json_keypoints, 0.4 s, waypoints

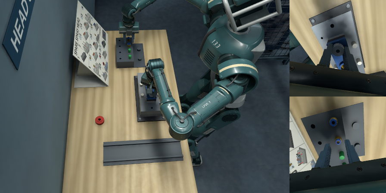R 516 -248 103, 0 0 -100, -99 -11 0, 35. L 379 145 130, 0 0 -100, 89 -46 0, 26. Base. Camera 452 875 1179, -3 -56 -83, -100 -2 5
{"right": {"points": [515.5, -248.6, 223.3, 543.1, -245.5, 103.3, 488.7, -251.4, 103.2]}, "left": {"points": [379.1, 144.8, 249.5, 400.0, 134.4, 129.6, 358.7, 155.6, 129.5]}, "base": [0.0, 0.0, 0.000]}

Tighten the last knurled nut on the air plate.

{"right": {"points": [515.4, -248.8, 223.3, 543.0, -245.6, 103.4, 488.6, -251.6, 103.3]}, "left": {"points": [378.1, 146.6, 249.5, 379.4, 136.5, 129.5, 377.3, 156.4, 129.4]}}
